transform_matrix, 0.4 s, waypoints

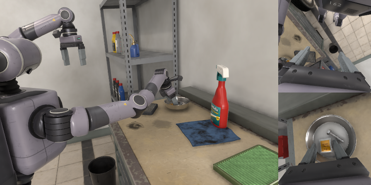R 694 -425 38, 47 -14 -87, -65 -73 -23, 54. L 335 -63 326, 0 0 -100, 0 100 0, 94. Camera -318 -740 421, 85 45 -29, 45 -89 -8
right matrix: 0.604 -0.647 0.466 0.694 -0.670 -0.729 -0.143 -0.425 0.432 -0.225 -0.873 0.038; gripper: 0.054
left matrix: -1.000 0.000 0.001 0.335 0.000 1.000 -0.001 -0.063 -0.001 -0.001 -1.000 0.326; gripper: 0.094

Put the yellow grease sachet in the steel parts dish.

right matrix: 0.600 -0.646 0.472 0.682 -0.659 -0.734 -0.165 -0.436 0.453 -0.212 -0.866 0.088
left matrix: -1.000 -0.001 0.001 0.336 -0.001 1.000 -0.001 -0.063 -0.001 -0.001 -1.000 0.326
